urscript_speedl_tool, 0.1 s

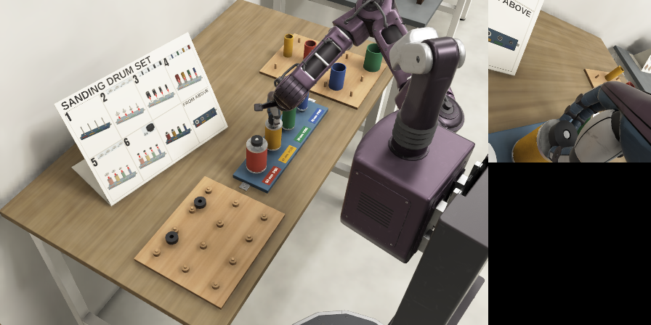R 77 989 1043, -1 100 0, -16 0 99, 25, tips 14 20 104, 20 58 105, 5 57 105, -8 36 47, -18 35 43. Base. Camera 1107, 0 74 67, 100 0 0

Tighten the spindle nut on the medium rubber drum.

speedl(in_tool([0.000, 0.000, 0.000, 0.00, 0.00, 0.00]), a=5)
rq_move(220)
set_thumb([-0.047, -0.203, 0.062])
set_index([0.013, 0.098, 0.028])
set_middle([0.005, 0.094, 0.031])
set_ring([0.000, 0.000, 0.000])
set_little([0.000, 0.000, 0.000])
set_base([0.000, 0.000, 0.00])
